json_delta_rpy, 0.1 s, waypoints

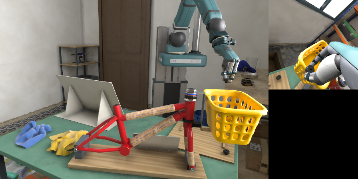R 671 75 1081, -1 0 -100, 100 10 -1, 10, tips 15 29 124, 15 62 125, 7 45 63. Base. Camera 1439 -322 1234, -97 2 -26, 2 100 2

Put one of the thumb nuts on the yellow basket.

{"arm": {"position": {"x": 29.1, "y": -13.7, "z": 2.8}, "rotation": {"roll": 0.1, "pitch": -0.4, "yaw": 0.6}, "grip": 0.00, "thumb": {"thumb_x": 1.3, "thumb_y": 11.3, "thumb_z": -2.9}, "index": {"index_x": 2.0, "index_y": -11.1, "index_z": -3.2}, "middle": {"middle_x": 0.0, "middle_y": 0.1, "middle_z": 0.1}}, "base": {"forward": 0.1, "left": 0.0, "turn_left": 0.0}}
